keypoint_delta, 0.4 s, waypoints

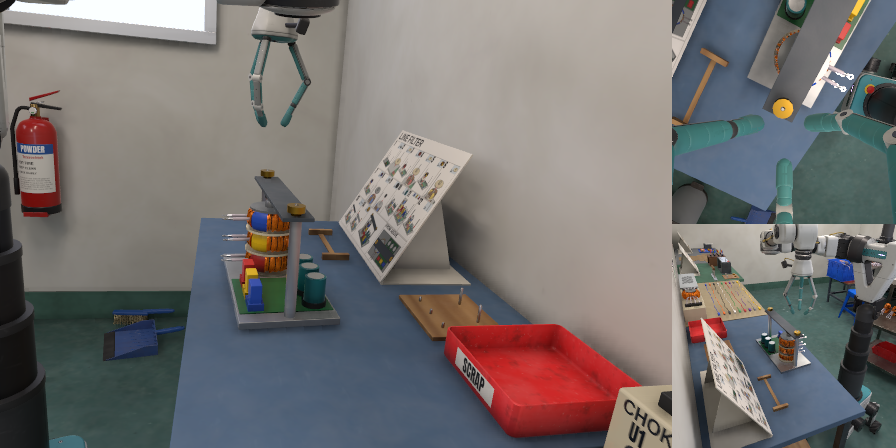R -120 81 994, 0 100 0, -98 0 -22, 41, tips 0 -27 199, 24 13 200, -23 14 199. Base. Camera 373, 2 27 96, 100 -9 0

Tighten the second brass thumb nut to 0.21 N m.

done
